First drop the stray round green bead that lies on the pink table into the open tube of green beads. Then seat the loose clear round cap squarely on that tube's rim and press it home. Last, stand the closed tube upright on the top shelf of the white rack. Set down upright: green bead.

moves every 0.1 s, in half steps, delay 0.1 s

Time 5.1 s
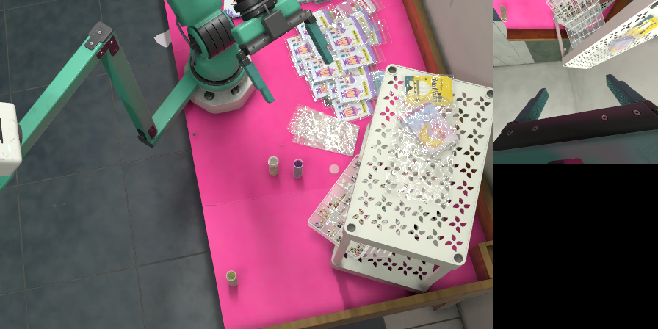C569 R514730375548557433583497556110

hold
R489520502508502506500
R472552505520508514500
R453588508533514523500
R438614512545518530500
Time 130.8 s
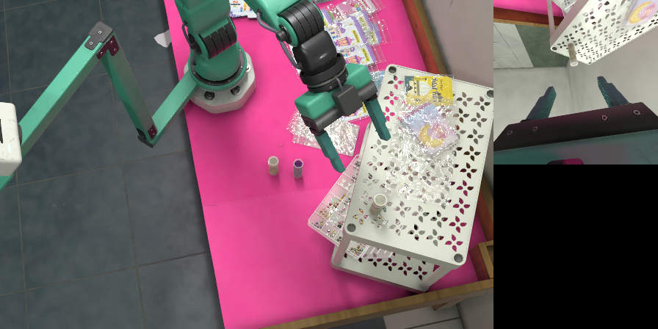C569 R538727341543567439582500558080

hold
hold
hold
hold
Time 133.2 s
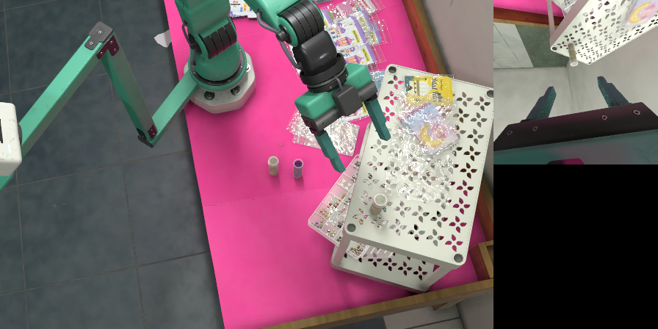C569 R538727341543567439582500558080

hold
hold
hold
hold
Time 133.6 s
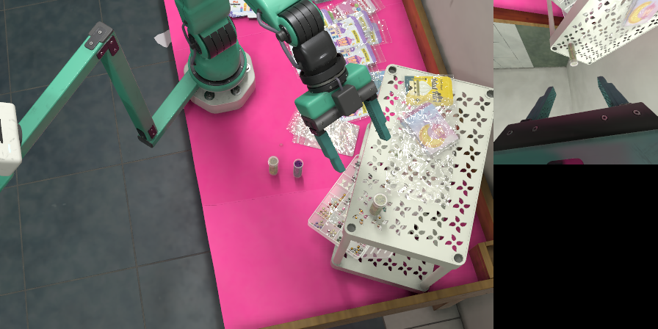C569 R538727341543567439582500558080

hold
hold
hold
hold
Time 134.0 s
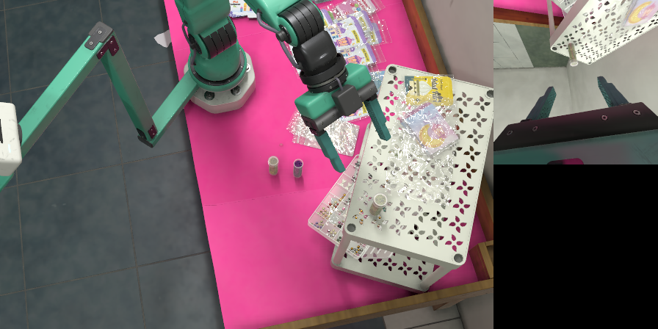C569 R538727341543567439582500558080

hold
hold
hold
hold
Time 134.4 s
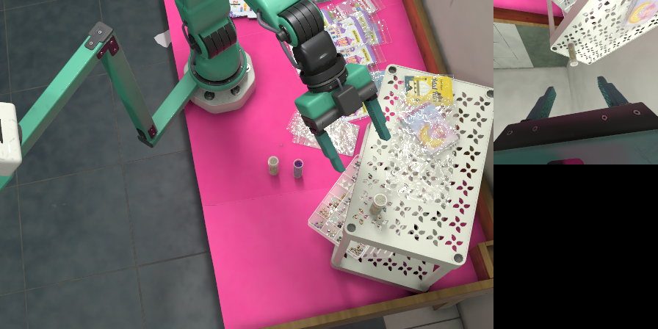C569 R538727341543567439582500558080

hold
hold
hold
hold
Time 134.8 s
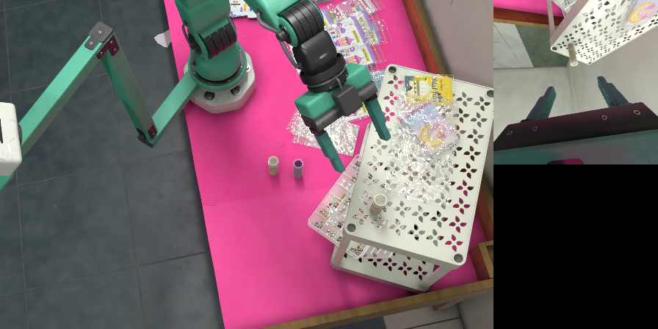C569 R538727341543567439582500558080

hold
hold
hold
hold
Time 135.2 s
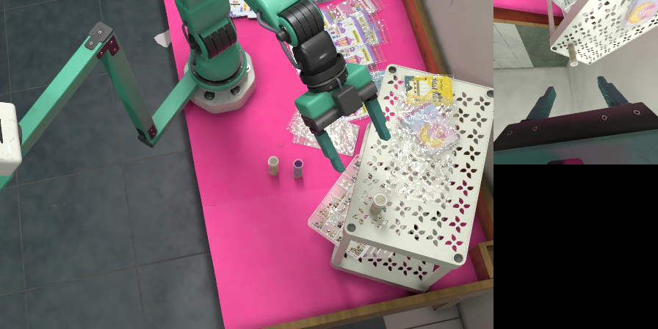C569 R538727341543567439582500558080

hold
hold
hold
hold
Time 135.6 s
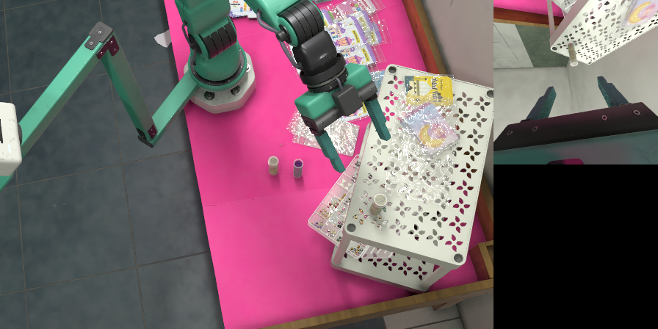C569 R538727341543567439582500558080

hold
hold
hold
hold
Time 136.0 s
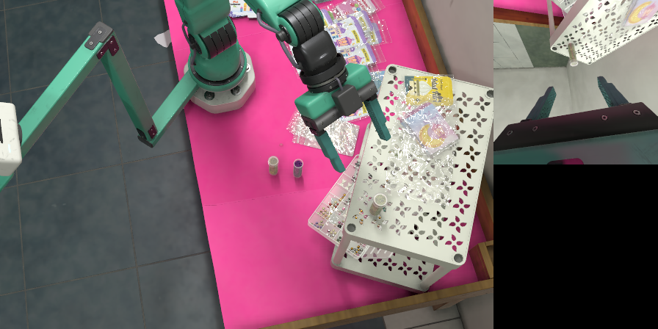C569 R538727341543567439582500558080

hold
hold
hold
hold
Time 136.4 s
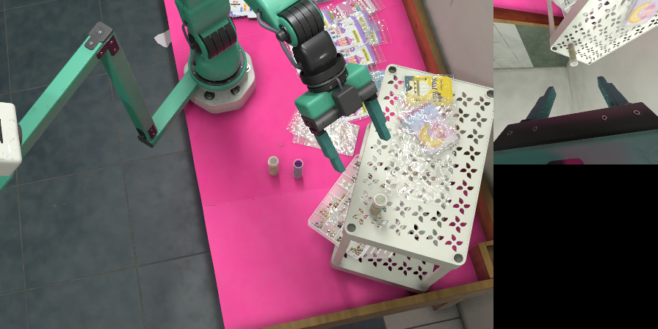C569 R538727341543567439582500558080

hold
hold
hold
hold
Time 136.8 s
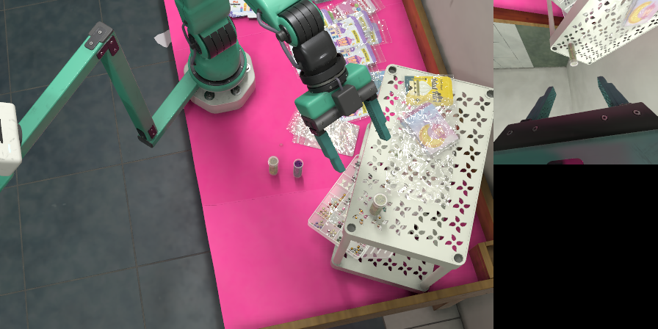C569 R538727341543567439582500558080

hold
hold
hold
hold
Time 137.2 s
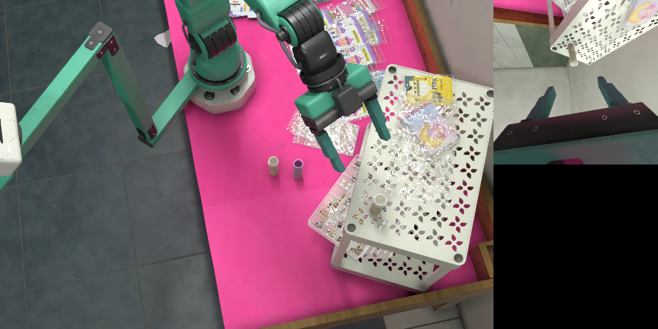C569 R538727341543567439582500558080

hold
hold
hold
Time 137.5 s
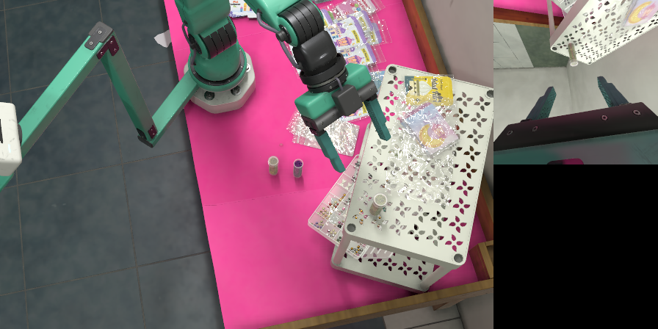C569 R538727341543567439582500558080

hold
hold
hold
hold
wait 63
done
